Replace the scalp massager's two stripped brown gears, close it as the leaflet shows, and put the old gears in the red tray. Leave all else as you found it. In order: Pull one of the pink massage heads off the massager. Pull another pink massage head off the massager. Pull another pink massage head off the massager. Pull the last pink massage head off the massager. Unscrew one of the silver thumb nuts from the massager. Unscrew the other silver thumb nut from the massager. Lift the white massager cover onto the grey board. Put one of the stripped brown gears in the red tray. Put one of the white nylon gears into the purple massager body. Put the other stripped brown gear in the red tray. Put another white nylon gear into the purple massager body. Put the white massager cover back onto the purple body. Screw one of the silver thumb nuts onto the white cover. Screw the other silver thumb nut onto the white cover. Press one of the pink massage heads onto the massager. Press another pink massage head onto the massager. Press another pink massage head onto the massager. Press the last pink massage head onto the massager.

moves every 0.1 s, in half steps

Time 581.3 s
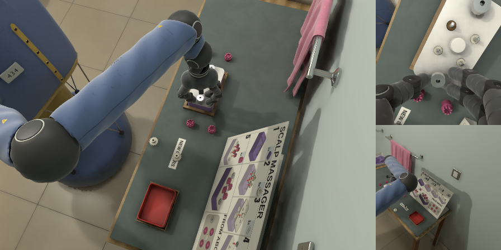C568 R500757379500600500599500510028t500474677i515524678m485524678e428646300

hold
R498500502
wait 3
Rt500506500i500495500m500495500
hold
Rt500506500i500495500
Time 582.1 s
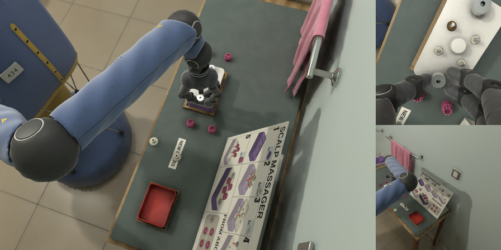C568 R500757379499600500599500510020t500478677i515520678m485520678e428645300

Rt500501500i500495500m500495500
Ri500495500m500495500
Ri500495500m500495500
Ri500495500m500495500
Ri500495500m500495500
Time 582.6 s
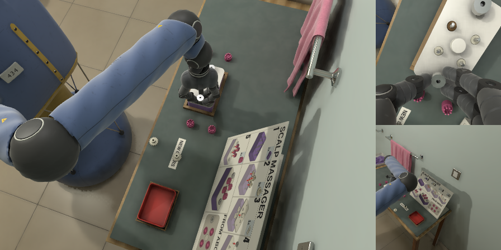C568 R500757379499600500599501510014t500478677i515515679m485514678e428645300

R498500502500488500500i500500499m500495500e495486507
R498500502500468500500i500500499m500495500
R498500502500442500500t500505498i500496498m500499499e493474514
R498500502500418500500t500508497i500492498m500497498
R498498502500402500500t500510496i500490497m500495497e492466518
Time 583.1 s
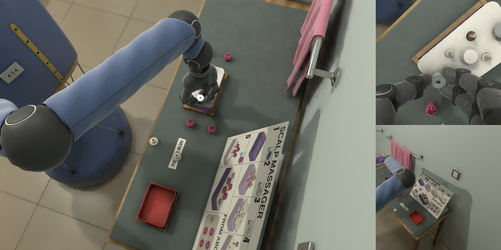C568 R500757379499600500588501548012t500479677i515514678m485512678e427639304

R498498502500398500500i500492498
R498498502500398500500t500509497e489466523
R498498502500398500500
R498498502500398500500i500492497e488464529
R500498502500396500500
